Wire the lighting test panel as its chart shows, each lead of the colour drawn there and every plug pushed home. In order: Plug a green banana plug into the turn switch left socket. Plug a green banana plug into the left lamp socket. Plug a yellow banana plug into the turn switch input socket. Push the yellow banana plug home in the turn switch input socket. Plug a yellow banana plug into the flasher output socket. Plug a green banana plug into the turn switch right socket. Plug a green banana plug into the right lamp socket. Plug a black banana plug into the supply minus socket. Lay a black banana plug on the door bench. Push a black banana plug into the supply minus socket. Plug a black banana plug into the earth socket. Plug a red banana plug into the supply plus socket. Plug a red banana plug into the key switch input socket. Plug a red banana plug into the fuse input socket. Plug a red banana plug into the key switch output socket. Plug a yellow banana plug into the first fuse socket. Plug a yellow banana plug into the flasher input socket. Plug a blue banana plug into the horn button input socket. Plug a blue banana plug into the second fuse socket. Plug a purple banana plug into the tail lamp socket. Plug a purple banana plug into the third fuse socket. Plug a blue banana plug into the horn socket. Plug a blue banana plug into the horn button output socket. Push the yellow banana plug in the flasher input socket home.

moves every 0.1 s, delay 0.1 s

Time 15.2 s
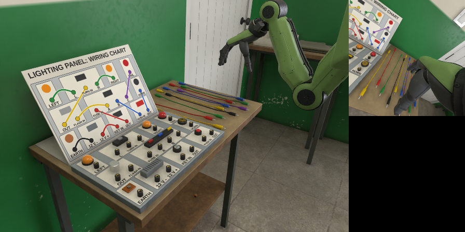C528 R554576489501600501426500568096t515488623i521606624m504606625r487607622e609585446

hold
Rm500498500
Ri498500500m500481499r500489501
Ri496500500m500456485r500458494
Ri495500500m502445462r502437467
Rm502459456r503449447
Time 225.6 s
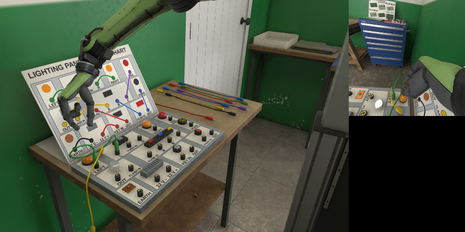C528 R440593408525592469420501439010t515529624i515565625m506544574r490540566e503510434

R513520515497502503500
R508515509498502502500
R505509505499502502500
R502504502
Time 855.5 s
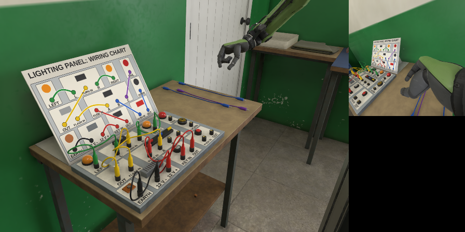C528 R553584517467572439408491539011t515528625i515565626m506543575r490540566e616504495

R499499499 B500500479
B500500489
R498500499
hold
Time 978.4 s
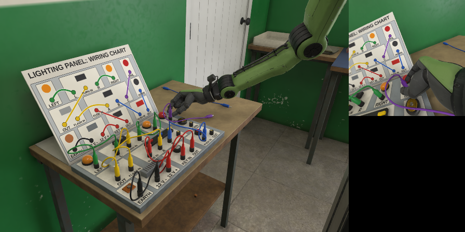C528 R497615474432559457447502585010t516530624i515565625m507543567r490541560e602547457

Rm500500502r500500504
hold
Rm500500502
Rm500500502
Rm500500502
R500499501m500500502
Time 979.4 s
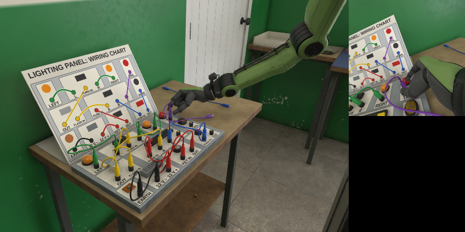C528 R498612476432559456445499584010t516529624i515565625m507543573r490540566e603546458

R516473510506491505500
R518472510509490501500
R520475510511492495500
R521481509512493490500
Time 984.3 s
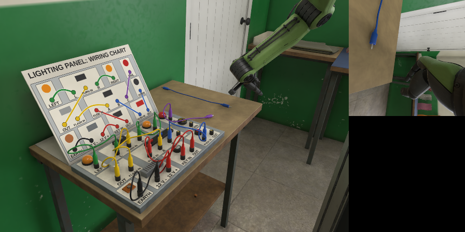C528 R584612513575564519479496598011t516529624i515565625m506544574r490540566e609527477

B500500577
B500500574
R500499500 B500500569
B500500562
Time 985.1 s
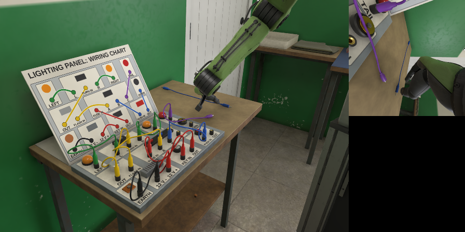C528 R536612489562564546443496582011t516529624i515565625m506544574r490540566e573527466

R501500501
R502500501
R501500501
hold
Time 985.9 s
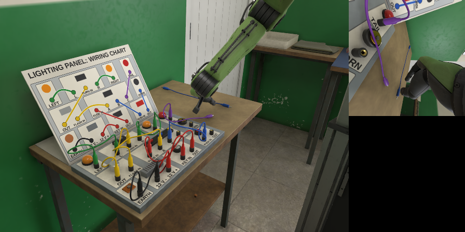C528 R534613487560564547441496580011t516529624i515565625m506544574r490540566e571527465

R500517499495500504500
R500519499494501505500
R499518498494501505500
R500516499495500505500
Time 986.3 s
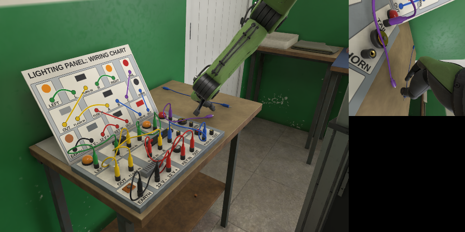C528 R533619487557570543441499581011t516529624i515565625m506544574r490540566e572529464

R500513500495500506500
R500511501496500506500
R500508502496500504500
R500505501498500503500
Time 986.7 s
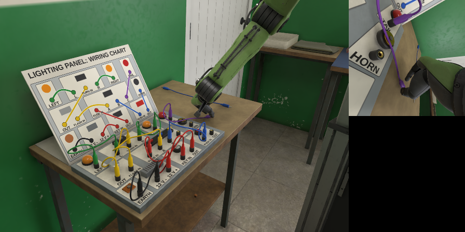C528 R533626486551578537442500581011t516529624i515565625m506544574r490540566e573530463

R500502500499500502500
hold
hold
R500501500500500500500
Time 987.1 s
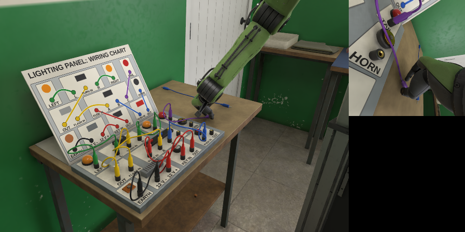C528 R533627487549580535442500581011t516529624i515565625m506544574r490540566e573529463

R500501499t500503500i500496500
Rt499504500
Ri500495500
Rt499504500i500495500
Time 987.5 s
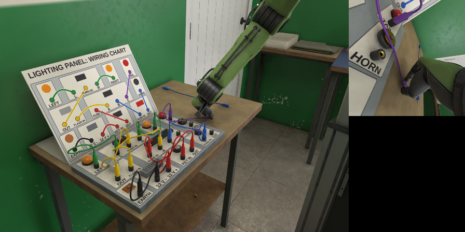C528 R533627486549580535442500581006t515532624i516562625m506544574r490540566e573530463

Rt500503500i500495500
Rt500504500i500495500
Rt501504499i501495498
Rt502515495i503485494m500500498r500500498
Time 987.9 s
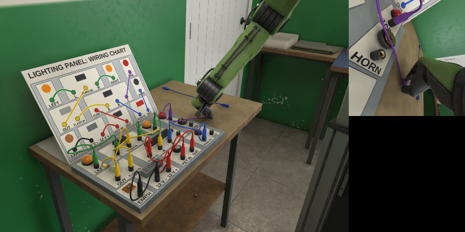C528 R533627486549580535442500581002t515534625i516558626m506544574r490540566e573530463

Rt503525490i505476489m500500497r500500497
Rt503527488i505475488
Rt503527488i505474487m500500497r500500497
Rm500500497r500500497
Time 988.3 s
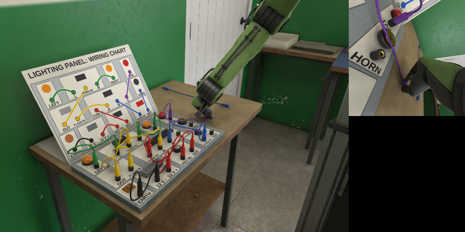C528 R533627486549580535442500581000t515535624i516557625m506544571r490540563e573530463

hold
Rm500500497r500500497
hold
Rm501500497r500501497
hold
Rm500500497r500501498
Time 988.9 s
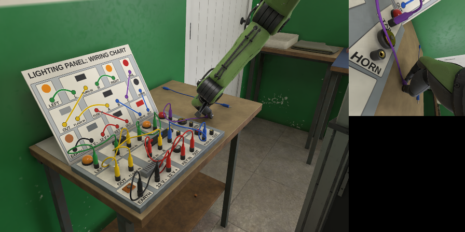C528 R533627486549580535442500581000t515536624i516557625m506544566r490541558e573530463

hold
hold
Rm500501498r500501499
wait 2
R500499500
R500497500
R500494499501499499500
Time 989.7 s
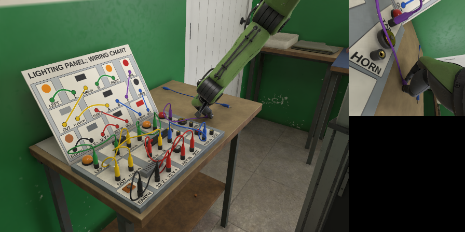C528 R533627486549580535442500581000t515536624i516557625m506545563r490543556e573530463

R499492499502499498500
R498490499503499498500
R498489499503499498500
R499488499503499499500
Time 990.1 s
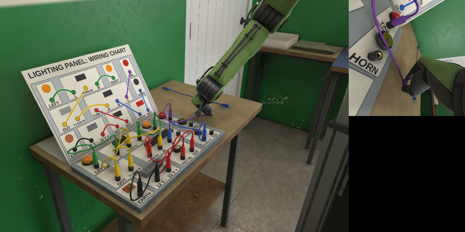C528 R532624486550578538441499581000t515536624i516557625m506545563r490543556e573528464

R499488499503499499500
R499491499502499499500t505526488r500501500
R499495499
R500498500501500499500
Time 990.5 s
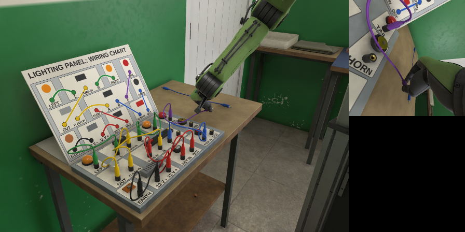C528 R532619486551576541439497579000t515536624i516557625m506545563r490543556e573527466

hold
hold
hold
R500495499e500495500
R500489499e500489500
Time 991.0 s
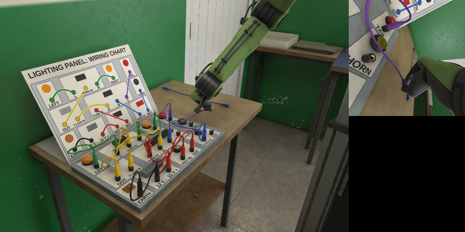C528 R532619486551575542439497579000t515536624i516557625m506545563r490543556e573527466

R500487500e500486500
R500491500
R500496500
hold
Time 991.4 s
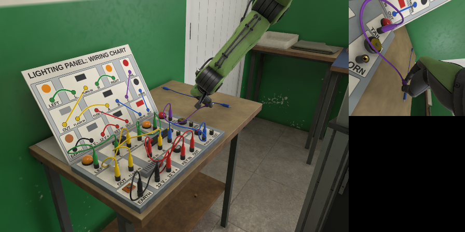C528 R532614486551575542439497579000t515536624i516557625m506545563r490543556e573522466

hold
R500500500
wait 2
B500500496
B500500484
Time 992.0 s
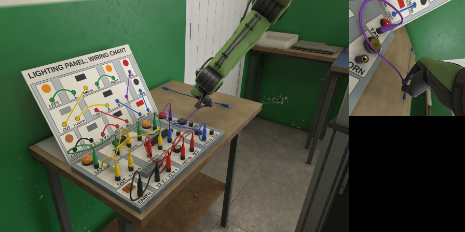C528 R532614486551575542439497579000t515536624i516557625m506545563r490543556e573522466

B500500471
B500500470
B500500483
hold
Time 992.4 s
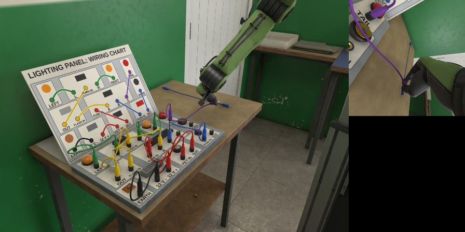C528 R539614491554575539445497583000t515536624i516557625m506545563r490543556e578522469

hold
B500500500
hold
hold
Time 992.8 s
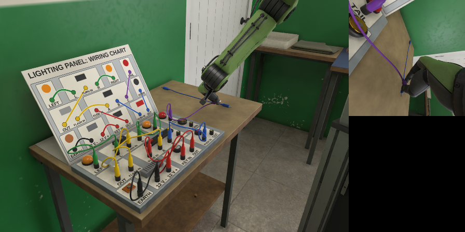C528 R540614492554575538445497584000t515536624i516557625m506545563r490543556e579522469

hold
hold
hold
hold
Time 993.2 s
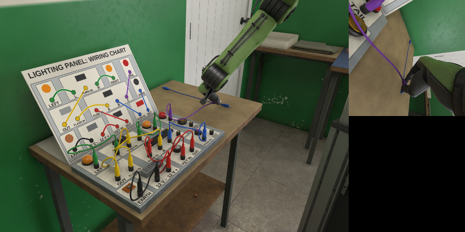C528 R540614492554575538445497584000t515536624i516557625m506545563r490543556e579522469

hold
hold
R499498499499498500500
R498496498498496501500
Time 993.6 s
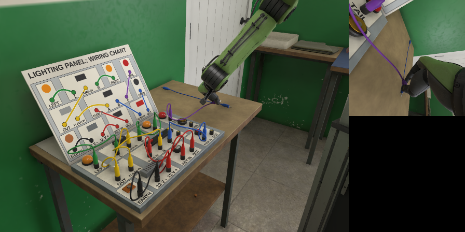C528 R540614492554575538445497584000t516536624i516557625m506545563r490543556e579522469

R495493496496493502500
R493490493495489503500
R491487489493486503500
R490485486492484502500
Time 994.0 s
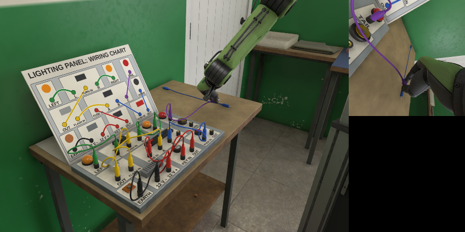C528 R537612490548578540437499577000t516536624i516557625m506545563r490543556e580518474

R489485485492483502500
R488485485492483501500
R488486484492483500500
R488486483492483500500
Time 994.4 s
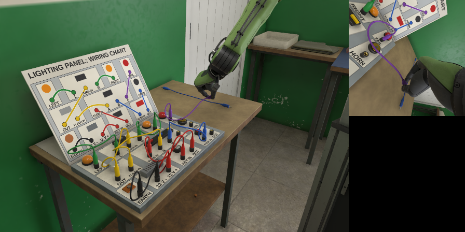C528 R532605484536584541420505559000t516536624i516557625m506545563r490543556e578506481

R489488482492484500500
R489490481491484499500
R487492479490484499500
R486495478490484499500
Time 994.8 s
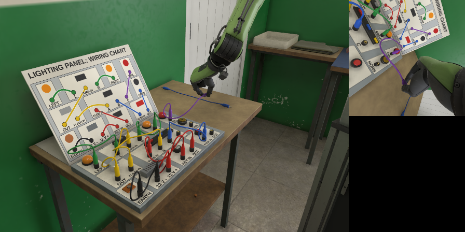C528 R527600475526589538408512537000t516536624i516557625m506545563r490543556e571495486

R484498477489485499500
R483500477488486499500
R482500477486488499500
R482501477485489499500
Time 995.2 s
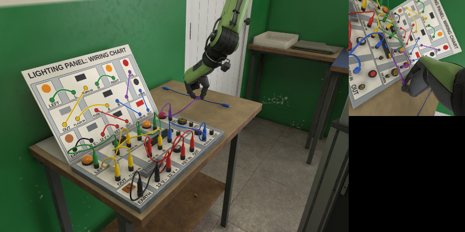C528 R520599465520594528402517512000t516536623i516557625m506545563r490543556e562488487

R482502478484490500500
R483503479483493500500
R485502483482496501500
R486503486482499501500
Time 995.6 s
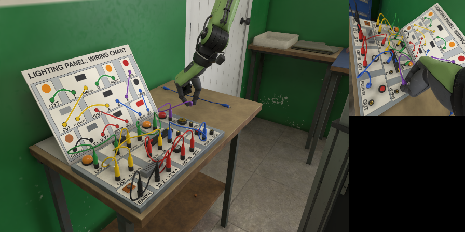C528 R512599454518598508402518494000t516536623i516557625m506545563r490543556e556485486

R488504490481502502500
R490505494481503502500
R493506497482505502500
R494506498482506503500
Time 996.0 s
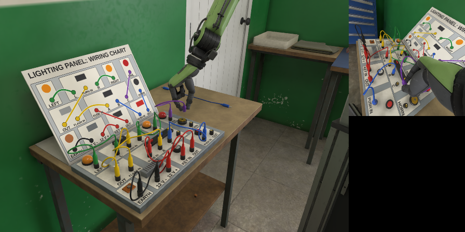C528 R507600449516597481401514491000t516536623i516557625m506545563r490543556e559490486

R494506498482507503500
R495507498483507504500
R496507498483507504500
R497507499483507504500
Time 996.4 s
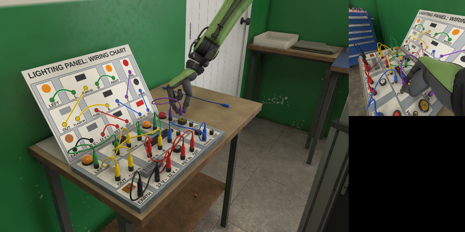C528 R504602447508589456400508497000t516536623i516557625m506545563r490543556e567500483

R498507499484507504500
R499507498486506504500
R499506498489505503500
R499505498491504503500
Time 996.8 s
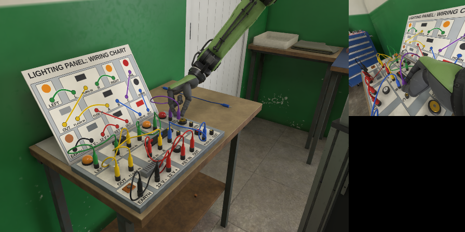C528 R503603446498576435400502506000t516536623i516557625m506545563r490543556e573511478

R499503499494503502500
R500502499497502501500
hold
hold
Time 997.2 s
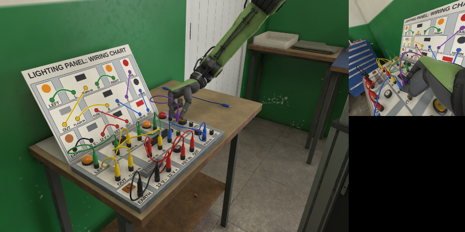C528 R502604446493570428400500510000t516536623i516557625m506545563r490543556e574517474

R500500500500500500500
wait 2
R501502500499501500500
R501504500499502500500
R501507500499503499500
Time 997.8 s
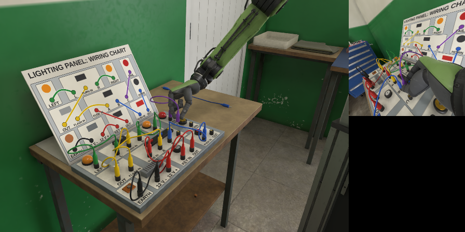C528 R503605446492569428401500511000t516536623i516557625m506545563r490543556e574517473

R501509500499504499500
R502510501499505499500
R502510501500504499500t504525489
R501508500500503500500
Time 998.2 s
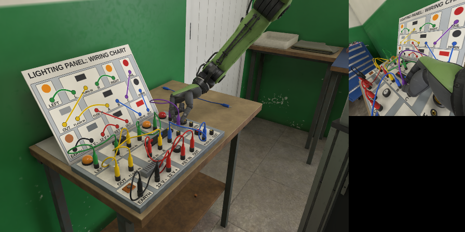C528 R503609446489568427401502517000t516536623i516557625m506545563r490543556e575521471

R501506499500502500500
hold
hold
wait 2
R500501501499501499500
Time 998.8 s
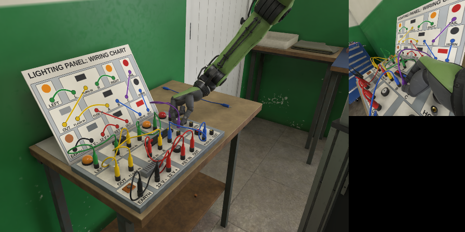C528 R503611446487568428402502519000t516536623i516557625m506545563r490543556e575523469

R500502501499502499500
R500503500
R500503499500501500500
R500504499500501500500
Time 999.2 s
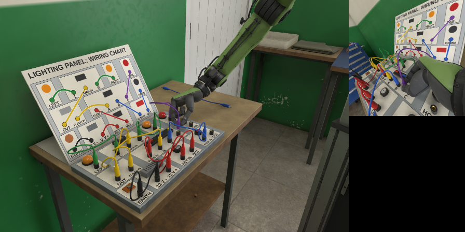C528 R503612446486567428402503522000t516536623i516557625m506545563r490543556e575523468

R500504500500501500500
R501503500500501500500
R501503500500501500500
R500502500
